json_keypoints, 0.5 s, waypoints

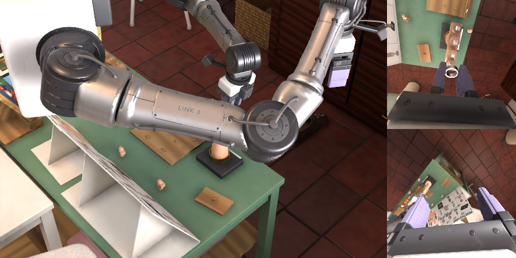R 591 -122 560, 0 0 -100, 0 -100 0, 94. L 422 108 284, -12 16 -98, 82 57 0, 22. Camera 157 -1083 1350, 9 71 -69, 99 -14 -2
{"right": {"points": [590.9, -122.0, 680.4, 591.1, -65.1, 560.3, 591.0, -179.1, 560.5]}, "left": {"points": [435.9, 88.1, 401.6, 439.4, 119.9, 284.1, 404.5, 95.7, 284.2]}}

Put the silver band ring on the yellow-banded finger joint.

{"right": {"points": [590.5, -121.7, 679.7, 590.5, -64.7, 559.7, 590.6, -178.7, 559.8]}, "left": {"points": [435.8, 87.5, 390.6, 430.7, 112.7, 273.0, 414.1, 101.2, 273.0]}}
